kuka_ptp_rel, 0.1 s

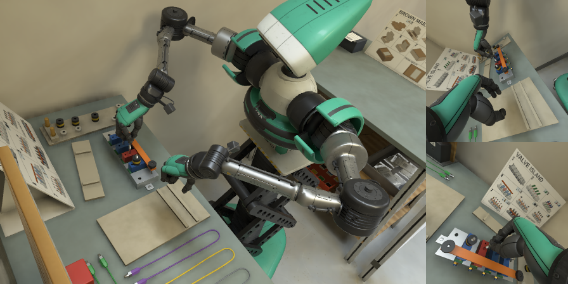R joints 103 58 -99 122 57 -71 70, 494 -159 978, 0 -1 -100, 100 1 0, 0, tips 14 41 125, 23 48 125, 6 50 125, -10 41 62, -21 40 56. L joints 116 57 -109 114 114 -49 -25, 446 92 1012, 1 -1 -100, -28 96 -1, 34, tips 15 -23 124, 23 -71 125, 6 -71 125, -10 -40 66, -21 -39 60. Torso joints 261. Base. Camera 800 638 1801, -46 -57 -68, -85 50 16

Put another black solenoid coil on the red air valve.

R: PTP_REL {A1 -0.34, A2 1.65, A3 -0.02, A4 -0.32, A5 0.07, A6 1.10, A7 -1.69}
R: SET_thumb({thumb_x 0.0, thumb_y -9.0, thumb_z 1.0})
R: SET_index({index_x 2.0, index_y 7.0, index_z 1.0})
R: SET_middle({middle_x 0.0, middle_y 9.0, middle_z 1.0})
R: SET_ring({ring_x 0.1, ring_y 0.0, ring_z 1.9})
R: SET_little({little_x -0.4, little_y 0.0, little_z 1.0})
L: PTP_REL {A1 0.01, A2 -0.04, A3 0.00, A4 0.01, A5 -0.02, A6 0.01, A7 0.05}
